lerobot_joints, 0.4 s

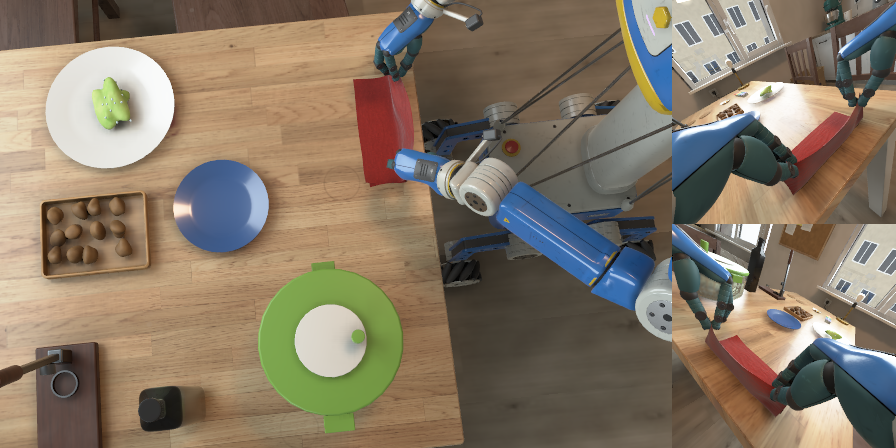R joints -3 29 -33 106 23 -41 24, 440 -90 825, 0 32 -95, 96 27 9, 0, tips 16 40 125, 20 54 127, 4 53 126. L joints 4 38 -44 106 19 -37 41, 441 86 826, 0 -32 -95, -96 27 -9, 0, tips 16 -39 125, 22 -52 126, 5 -53 126. Torso joints 750. Base. Camera 620 470 2160, -2 -21 -98, -99 11 0
{"right_j1.pos": -3.4, "right_j2.pos": 29.2, "right_j3.pos": -32.6, "right_j4.pos": 106.1, "right_j5.pos": 23.1, "right_j6.pos": -41.3, "right_j7.pos": 24.0, "right_grip.pos": 0, "right_thumb_x.pos": 15.7, "right_thumb_y.pos": 39.9, "right_thumb_z.pos": 124.6, "right_index_x.pos": 20.4, "right_index_y.pos": 53.9, "right_index_z.pos": 126.6, "right_middle_x.pos": 4.1, "right_middle_y.pos": 53.5, "right_middle_z.pos": 126.2, "left_j1.pos": 4.1, "left_j2.pos": 38.0, "left_j3.pos": -43.6, "left_j4.pos": 106.2, "left_j5.pos": 18.6, "left_j6.pos": -37.2, "left_j7.pos": 41.1, "left_grip.pos": 0, "left_thumb_x.pos": 15.9, "left_thumb_y.pos": -39.0, "left_thumb_z.pos": 125.1, "left_index_x.pos": 22.0, "left_index_y.pos": -52.2, "left_index_z.pos": 126.2, "left_middle_x.pos": 4.8, "left_middle_y.pos": -53.4, "left_middle_z.pos": 125.9, "t1.pos": 750.1, "forward.pos": 0.0, "left.pos": 0.0, "turn_left.pos": 0.0}

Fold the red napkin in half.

{"right_j1.pos": 4.5, "right_j2.pos": 29.7, "right_j3.pos": -33.1, "right_j4.pos": 100.4, "right_j5.pos": 33.0, "right_j6.pos": -48.6, "right_j7.pos": 24.3, "right_grip.pos": 0, "right_thumb_x.pos": 17.7, "right_thumb_y.pos": 61.9, "right_thumb_z.pos": 115.6, "right_index_x.pos": 19.4, "right_index_y.pos": 34.9, "right_index_z.pos": 118.6, "right_middle_x.pos": 4.1, "right_middle_y.pos": 43.5, "right_middle_z.pos": 121.2, "left_j1.pos": 12.6, "left_j2.pos": 38.8, "left_j3.pos": -46.3, "left_j4.pos": 100.8, "left_j5.pos": 31.7, "left_j6.pos": -41.9, "left_j7.pos": 39.7, "left_grip.pos": 0, "left_thumb_x.pos": 17.9, "left_thumb_y.pos": -63.0, "left_thumb_z.pos": 116.1, "left_index_x.pos": 19.0, "left_index_y.pos": -35.2, "left_index_z.pos": 119.2, "left_middle_x.pos": 4.8, "left_middle_y.pos": -45.4, "left_middle_z.pos": 121.9, "t1.pos": 750.1, "forward.pos": -0.1, "left.pos": 0.0, "turn_left.pos": 0.0}
